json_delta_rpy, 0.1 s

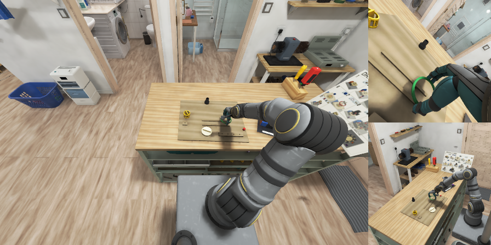R 504 -98 65, -1 0 -100, 100 -4 -1, 59, tips 13 0 105, 20 72 105, 5 72 105. Base. Head 0 53. Camera 14 158 675, 60 0 -80, 0 -100 0

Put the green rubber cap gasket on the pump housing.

{"arm": {"position": {"x": 0.0, "y": -7.1, "z": 8.4}, "rotation": {"roll": 0.2, "pitch": 0.0, "yaw": -0.2}, "grip": 0.55}}
